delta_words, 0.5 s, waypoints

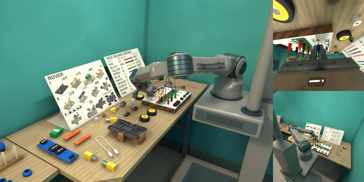R 105 536 1253, 42 72 56, -80 1 60, 10. Base. Camera 609, 1 38 93, 100 -2 0

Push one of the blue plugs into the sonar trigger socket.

R down 12 near 1 close 10 B500500500
